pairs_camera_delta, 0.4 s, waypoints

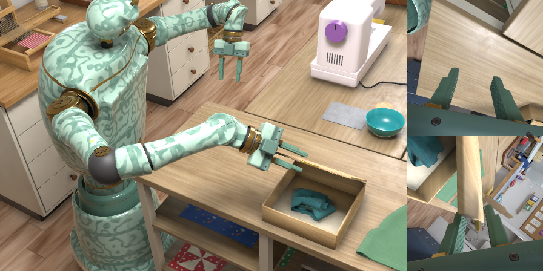R 238 64 1294, 92 38 14, 37 -93 9, 28. L 86 -195 1741, -6 96 27, 95 14 -29, 46. Base. Camera 1945, -8 -77 -63

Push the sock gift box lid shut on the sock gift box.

R: position x=-8 y=+77 z=+1 rotation rx=+11.9 ry=+4.3 rz=-6.7 | L: position x=+0 y=+0 z=+0 rotation rx=+0.3 ry=-0.4 rz=-0.1 | base forward=+0 left=+0 turn_left=+0.0
